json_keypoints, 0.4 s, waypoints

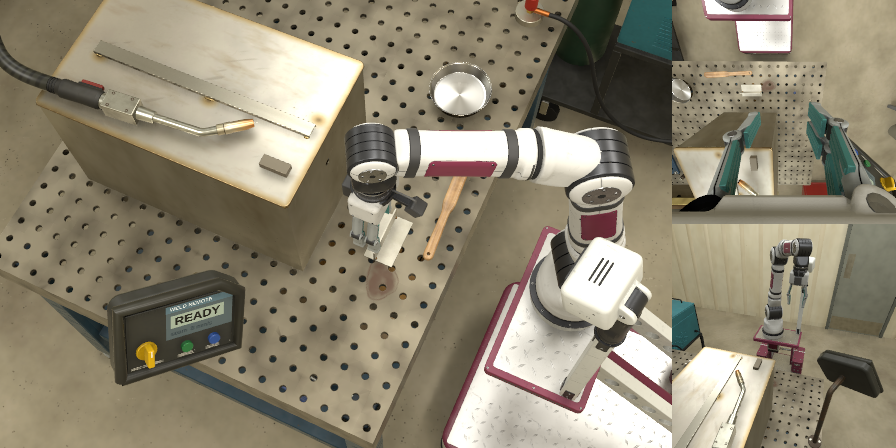R 589 190 565, -1 0 -100, 0 100 0, 60. Camera 304 742 1976, 22 -34 -91, -90 -43 -6
{"arm": {"points": [590.4, 190.3, 685.4, 589.2, 150.1, 565.5, 589.2, 230.1, 565.4]}}

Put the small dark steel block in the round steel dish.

{"arm": {"points": [708.2, 138.8, 627.4, 707.9, 98.8, 507.6, 707.9, 178.2, 507.3]}}
